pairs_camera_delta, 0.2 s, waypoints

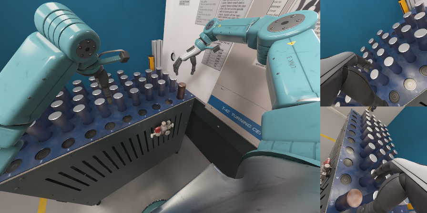R 139 -195 609, 1 71 71, -100 -1 3, 71, tips 15 4 125, 24 89 126, 6 90 125. L -199 -54 396, 0 72 69, 52 59 -62, 96, tips 15 12 123, 21 -106 124, 4 -106 125. Camera 1407, 0 -72 -69

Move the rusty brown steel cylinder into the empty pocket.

R: position x=+0 y=+0 z=+1 thumb thumb_x=+0 thumb_y=+0 thumb_z=+0 index index_x=+0 index_y=+0 index_z=-1 middle middle_x=+0 middle_y=+0 middle_z=+0 | L: position x=+0 y=+0 z=+0
